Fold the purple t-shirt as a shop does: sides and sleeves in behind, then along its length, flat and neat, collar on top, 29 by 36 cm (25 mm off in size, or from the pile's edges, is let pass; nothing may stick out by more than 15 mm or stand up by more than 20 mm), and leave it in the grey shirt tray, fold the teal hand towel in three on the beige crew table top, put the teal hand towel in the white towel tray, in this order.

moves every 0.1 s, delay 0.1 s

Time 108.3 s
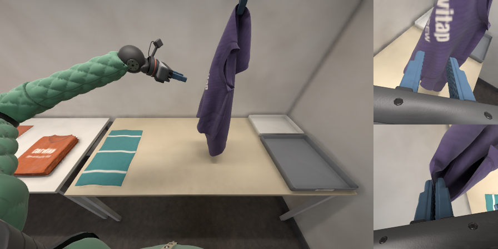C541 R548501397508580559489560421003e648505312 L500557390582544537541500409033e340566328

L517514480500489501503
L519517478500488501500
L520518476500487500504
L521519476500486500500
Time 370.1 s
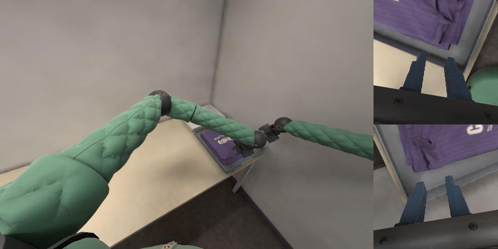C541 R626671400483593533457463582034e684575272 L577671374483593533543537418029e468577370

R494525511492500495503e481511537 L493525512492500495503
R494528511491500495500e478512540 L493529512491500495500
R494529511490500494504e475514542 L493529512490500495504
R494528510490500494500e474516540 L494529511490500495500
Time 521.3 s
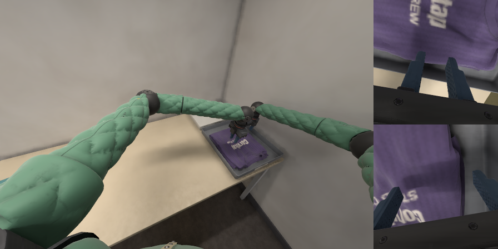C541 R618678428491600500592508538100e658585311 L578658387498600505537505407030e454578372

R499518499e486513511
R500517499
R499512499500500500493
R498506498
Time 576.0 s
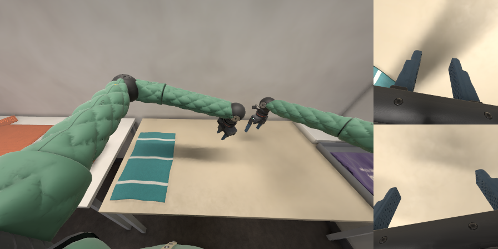C541 R621663416488599498592512538108e670579299 L553642382491597523536525410040e435561374

B487538521
B489532518
B491525513
B494517509
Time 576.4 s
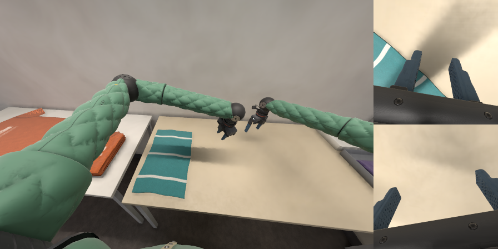C541 R621663416488599498592511538108e670579300 L554642382491597523536525410040e436561374

B497510505
hold
hold
hold
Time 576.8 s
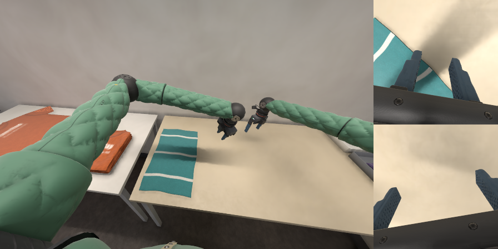C541 R621663416488599498592512538108e670579300 L553642382491597523536525410040e435561374

hold
hold
hold
hold
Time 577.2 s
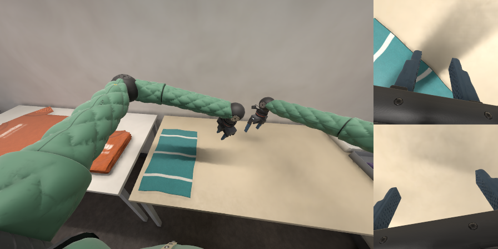C541 R620663416488599498592512538108e668579300 L552642382491597523536525410040e433561374

hold
hold
R497498497500500500497 L497499498
R494498495500499500504 L494499497500501500504
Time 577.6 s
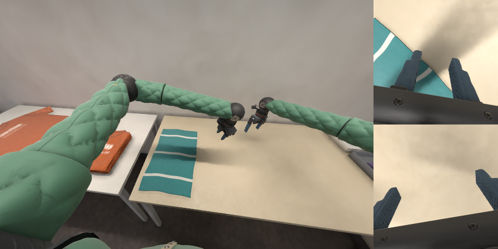C541 R620663416488599498592512538108e669579300 L552642382491597523536525410040e434561374

R489498491 L489499495500502500500
R485498488501498499497 L486500493499503500500
R481498484501497499500 L481501490499504499500
R478498481501497499496 L478502489499505499500
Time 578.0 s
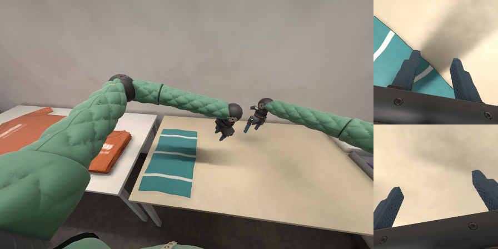C541 R617663413488599499591511539099e670579299 L549642381491597523534524409044e430561374

R475499478500496499500 L475503487498505500500
R472499476500495499497 L472504486498506500503
R469500473500495500500e499502501 L469504484498506500500e473502495
R466499471501495500497e498501503 L466504483498507500500e471501494
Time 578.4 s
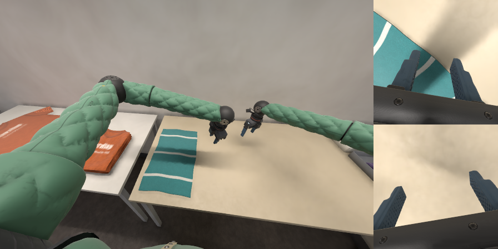C541 R607663405490599499589509545092e671579296 L539644376494597521527522406044e420562373

R464499469501494499500 L464504482498507500496e468503493
R462500468501494499497 L463505482497507500497e466504492
R460500466501494499500e495507505 L461506481497508500500
R459501465501493499497e494505507 L460506480497508500500e462505487
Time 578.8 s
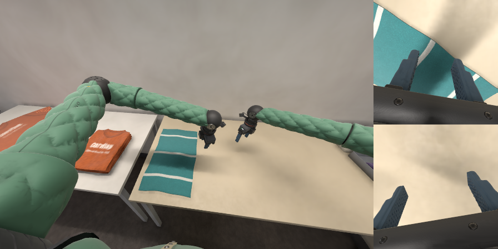C541 R593662393491600500585508552086e673578295 L526646370496598519518520404047e406561370

R458498465501493499500e492502509 L460504479498508500500e461505487
R457503463500493499496e492508510 L458509478498508500503e460508485
R458499464501493499500 L459507480498508500500e461505483
R458501464501492498497 L459507479497507500496e461504482
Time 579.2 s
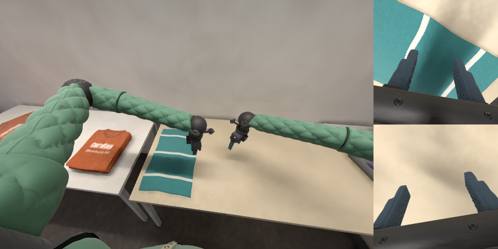C541 R576664379493600500580505560079e672580296 L510649362498599517506517402050e389563364

R458501464501492498500 L459507479497507500500e461503480
R459502464501492499497 L460508479498507500500e463504479
R461498467501493499500 L463506481498506500500e465502479
R462502467501493499497 L464509480498506500500e466504478
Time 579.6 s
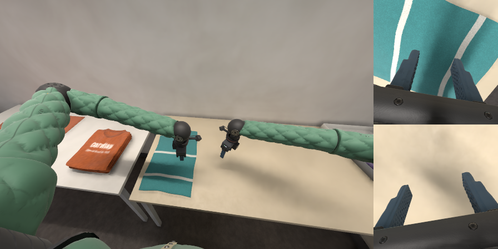C541 R560665365495600502573502568073e669582301 L493653354500599513496513401046e373563356

R463502469501492499500 L465508482498505500500e466503477
R466501471501492499496 L468508482499504500500e469503478
R469501474501493499500 L471508483499503500505e475502480
R472501475501493499500 L474507485499502500500e478502481
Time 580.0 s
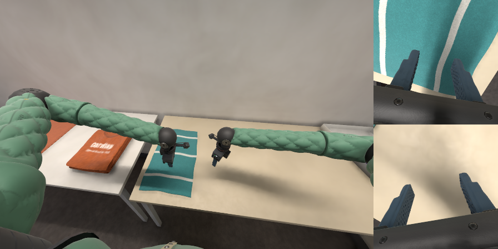C541 R545666353497600503565500576066e663586308 L479657346501599511489511401046e359565346

R474503475500493499500 L476508485e478504481
R475503477500493499497 L478509486499501500497
R474505477500492499500 L478511485
R473507476500491499500 L477513485499500501500
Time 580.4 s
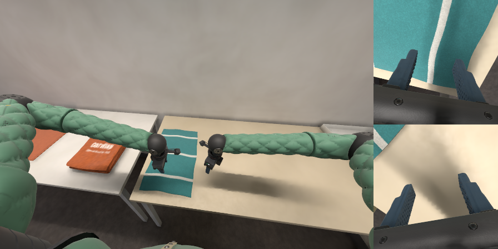C541 R534667343498600504557498582063e656589315 L469661341502600510486510401049e349566338

R473509475500490499500 L476515484
R474510476501489499496 L477515485499500500500
R474510476501489499500 L478515484498500500500
R474511475500489499500 L478516484
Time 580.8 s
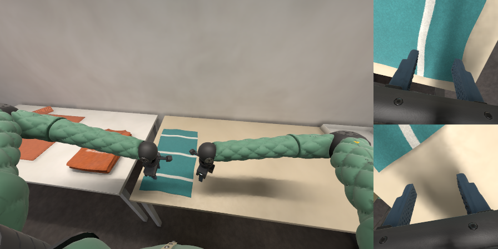C541 R523671334499600504545497589059e647595322 L459667335502600508486508401048e341569329

R475512476500490499500e473513516 L479516485
R476512478500490499497e472511516 L480516486499500501504
R478512480501490500500e474511513 L482515487
R480511482501491500500 L483515488
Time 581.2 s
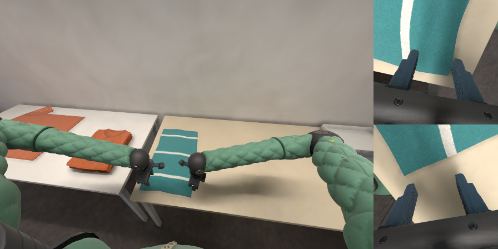C541 R512676324501600504531496595056e635600329 L451674329501600506486507401048e334572320

R482510482500492499500 L485513488
R483509484500492499496 L486512489e491500488
R487507487500493500500 L489510491
R490506489500495500500 L491508493499500500500
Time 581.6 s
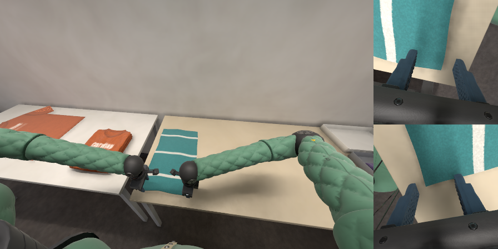C541 R504681318501600505519495598052e626605333 L444680325501600506486506401052e330573314

R493504492500496500500 L494505495
R495502494 L496503496500500500503
hold
R500500498500500500503
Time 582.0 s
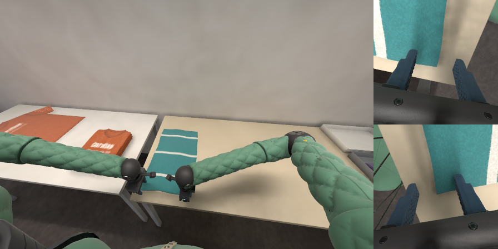C541 R501684315501600505513495599052e622607335 L441683323501600505486505401052e328573311

R501499499500500500503 L501498499500500500495
R501499499500500500503
R501499499501500500495 L501499499
hold
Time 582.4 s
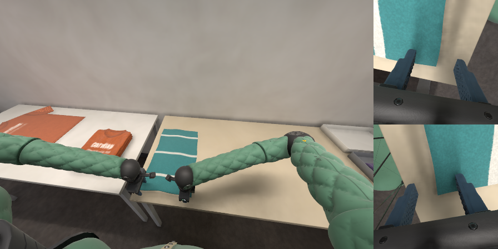C541 R501684314501600505513495599055e621607335 L441683323501600505486505401051e328573310

hold
hold
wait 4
R502499499 L502499499
hold
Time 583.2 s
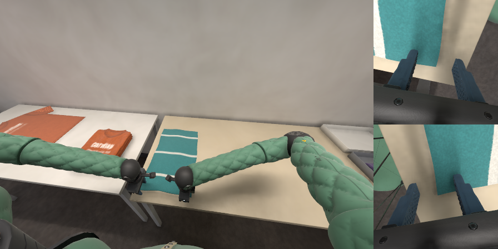C541 R501684314501600505513494599050e621607335 L441684323501600505486505401050e328573310

R502499499
hold
hold
R501501499500500500503 L501501499500500500503
R501504499500500500497 L501504499500500500497
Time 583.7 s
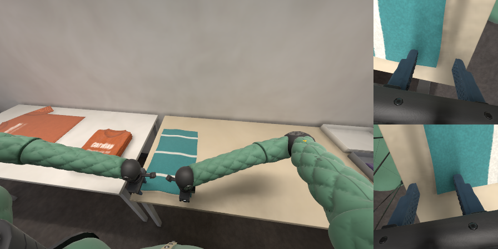C541 R501684314501600505513494599050e622607334 L441684323501600505486505401050e328574311

R501506500 L501506499
R501507500500500500494 L501507499500500500492
R501508500 L502508499
R500508500 L502508498
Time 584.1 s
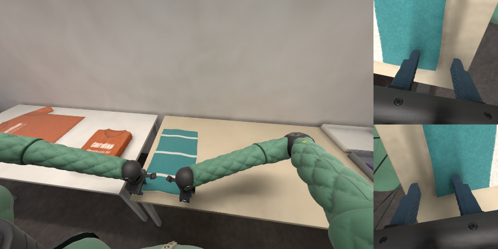C541 R501686315501600505513495599046e622608334 L441686323501600505486505401045e329575312

R500507500 L501507498501500501500
R501505499 L501505498
R501502499501500500503 L501502499
R501501499501500500493 L501501499500500500493
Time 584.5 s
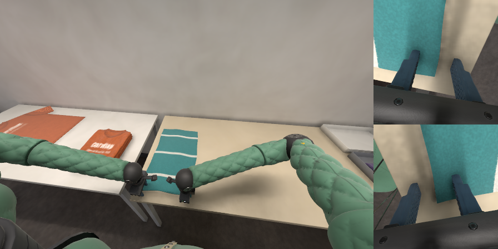C541 R501690315501600505513495599046e621610333 L441690323501600506486506401045e330577313

R501501501 L501501500
R501501502500500500487 L501501502500500500488
R501501503 L501501502501500500500
R501501502501500500494 L501501502501500500494
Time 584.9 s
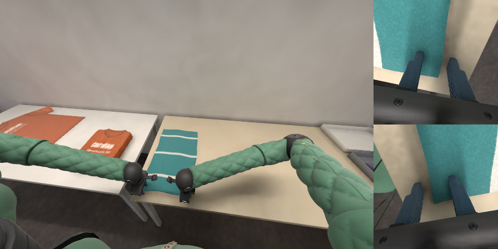C541 R501690316501600507513493599033e621610334 L442690324501600506486506401033e330577314

R501501502 L501501502
R501501502501500500493 L501501502501500500493
R501501503501500500500 L501501503
R501501503502500500493 L501501503502500500493
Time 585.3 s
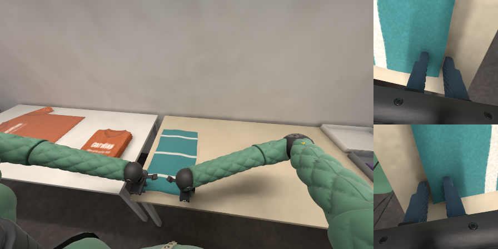C541 R501690317502600508513492599021e621610334 L442690325501600508487508401022e330577314

R501501503502500500500 L501501503502500499500
R501501503503500500492 L501501502502500499491
R501501503503500500500 L501501503503500500491
R502501503503500499494 L501501503504500500500
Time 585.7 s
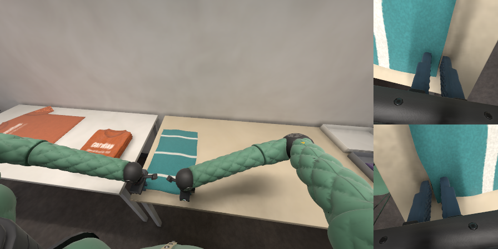C541 R501689319502599511513489599012e621609334 L442689326502599511487511402012e330577313

R502501503 L501501503
R502501503501500500495e499495503 L501501502501500500494
R501501502501500500495e500497502 L501500502500500500494e503498506
L501500502500500500494
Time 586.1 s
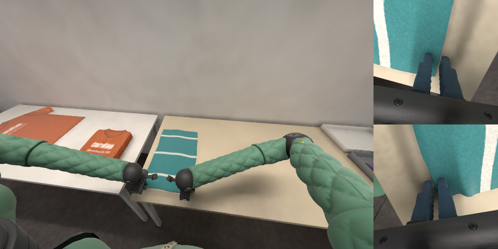C541 R501689320502599514513486598008e621608335 L442689328502599514487514402012e330578313

R501502500 L501501501500500500495
hold
hold
hold
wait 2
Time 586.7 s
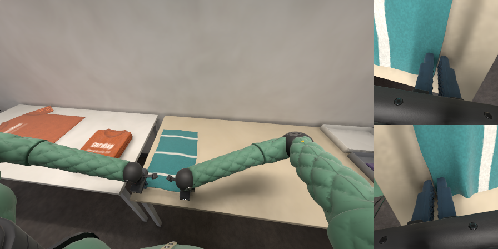C541 R501689320502599514513485598007e621608335 L442689328502599514487515402008e330577314

R501499500499500500500 L500498500
R501495500 L500495500499500501500
R501491500499500500500 L501491501498500501500
R502489500498500500500 L502488500
R502487500 L501487500498500500500
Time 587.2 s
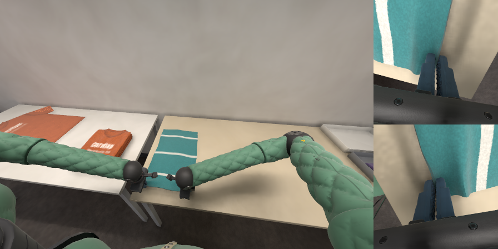C541 R502687321502599513513487598004e621607335 L442687329502599513487513402004e330576313

R501486500499500501500 L501486499
R501487499499500501500 L501487500499500500500
R501490500499500500490 L501490500
R501494500499500500500 L501494500499500500500
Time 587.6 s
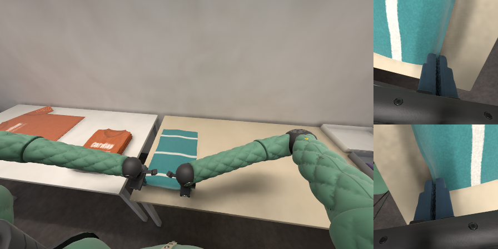C541 R502682321502599511513489599003e622604335 L442682329502599511487511402003e329573312

hold
hold
hold
hold
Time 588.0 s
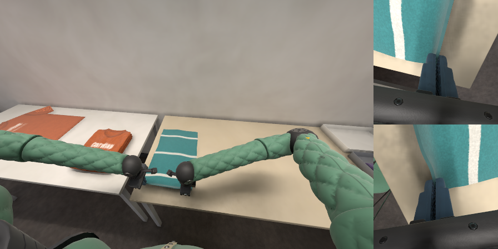C541 R502681321502599510513490599003e623603335 L442681329502599510487510401003e329573312

hold
R501496502 L501496502
R501492505499500500500 L501492505499500501500
R502487511498500500500 L502487510498500501500
R502483514497500500500 L503483514498500501500
R503481517497500500500e505482504 L504481516497500500500e504487508
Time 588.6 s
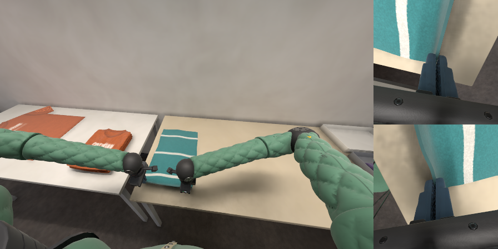C541 R502678323502600509513491599003e624601336 L443678331501600509487509401003e329571312

R503480517497500501500e506482503 L504480517497500500500
R503480517497500501500 L504479517497500501500
R503480516497500500500 L503480517497500501500
R503480517497500500500 L503479518497500501500
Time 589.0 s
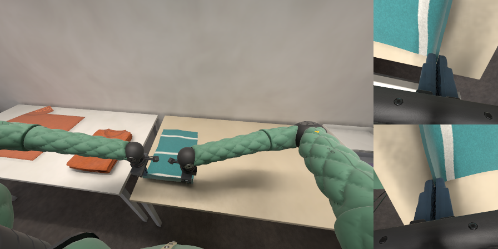C541 R503671331501600504513496599003e626594337 L444671338501600504487504401003e330566315

R503480519497500501500 L503479518496500500500
R504480519496500501500 L505479518496500500500
R504481518496500501500 L505482518496500501500
R504483518496500500500 L504484518496500501500e510491514
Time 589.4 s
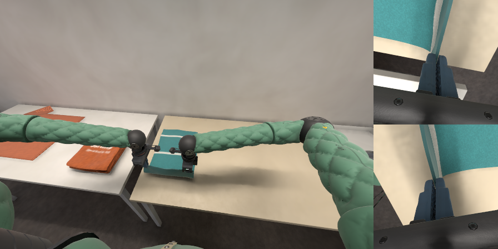C541 R504663338500600499513501599003e628589337 L445663346501600499487499401003e331562317

R504485518496500500500 L503485518496500501500e509491513
R503487517496500500500 L504486517497500501500e508491513
R503488516496500501500 L504488516496500501500
R504490517496500501500 L504490517496500501500
